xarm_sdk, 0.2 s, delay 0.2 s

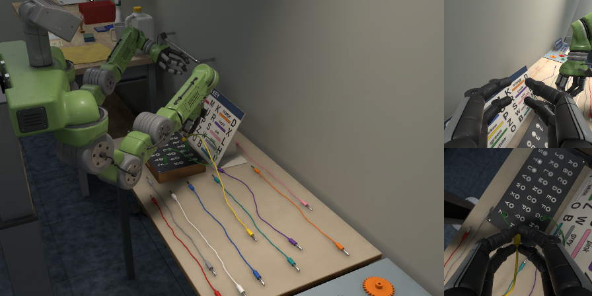R 522 183 190, -20 30 -93, 83 56 0, 0, tips 18 -4 147, 18 6 147, -18 6 146, -18 -11 147. L 617 417 355, 57 -74 -36, -79 -61 0, 21, tips 18 19 146, 18 -18 147, -18 -18 147, -18 19 146. Base. Camera -111 -1356 1051, 40 78 -49, 89 -45 1
right.set_servo_cartesian([522.0, 183.1, 190.4, -180.0, -20.9, 124.0])
right.set_gripper_position(0)
right.move_thumb(18.4, -4.4, 146.5)
right.move_index(18.4, 5.8, 146.9)
right.move_middle(-18.4, 6.1, 146.4)
right.move_ring(-18.4, -10.7, 147.0)
left.set_servo_cartesian([617.0, 416.6, 355.4, 179.4, -69.1, -52.0])
left.set_gripper_position(142)
left.move_thumb(18.4, 18.7, 146.5)
left.move_index(18.4, -18.5, 146.7)
left.move_middle(-18.4, -18.4, 146.5)
left.move_ring(-18.4, 18.9, 146.4)
base.move(0.0, 0.0, 0.0)

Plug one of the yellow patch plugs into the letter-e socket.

right.set_servo_cartesian([516.5, 233.6, 211.5, -180.2, -2.3, 142.3])
right.move_thumb(18.4, 10.4, 138.9)
right.move_index(18.4, -17.0, 134.1)
right.move_middle(-18.4, -14.4, 134.9)
right.move_ring(-18.4, 12.5, 135.5)
left.set_servo_cartesian([616.9, 416.5, 355.3, 179.4, -69.2, -52.0])
left.move_middle(-18.4, -19.1, 146.2)
left.move_ring(-18.4, 19.4, 146.5)
base.move(-0.1, 0.0, 0.0)
